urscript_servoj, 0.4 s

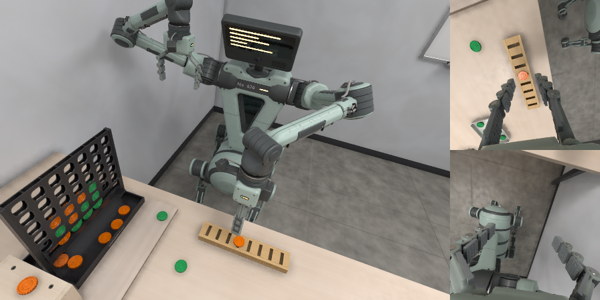R joints 129 58 -80 118 -48 115 -108, 344 -217 267, 0 0 -100, 0 -100 0, 116. L joints 117 19 -119 63 -58 86 -58, 666 123 108, 0 0 -100, -100 7 0, 46. Torso joints 206. Camera 1028 140 616, -76 -18 -63, -32 94 12
servoj([2.2461, 1.0039, -1.3949, 2.0531, -0.8444, 2.0092, -1.8882]) # right
rq_move(0) # right
servoj([2.0423, 0.3250, -2.0814, 1.0952, -1.0149, 1.4969, -1.0083]) # left
rq_move(153) # left
set_torso([0.206])

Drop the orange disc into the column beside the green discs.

servoj([2.0280, 0.3247, -2.0924, 1.1013, -1.0213, 1.4686, -0.9411]) # left
